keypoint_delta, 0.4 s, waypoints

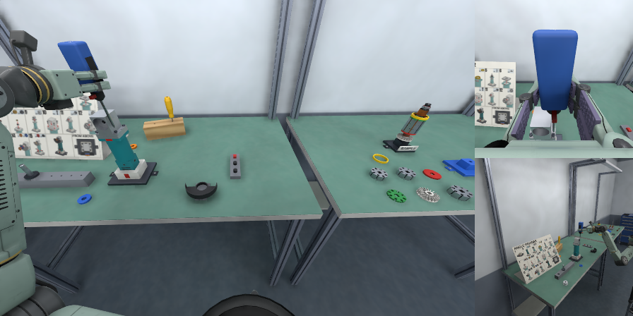R -377 124 474, -3 19 98, 100 0 3, 41. Base. Head 9 39. Camera 482, 0 63 78, 100 0 0

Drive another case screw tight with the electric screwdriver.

R497508500513501500494500499 B500500500
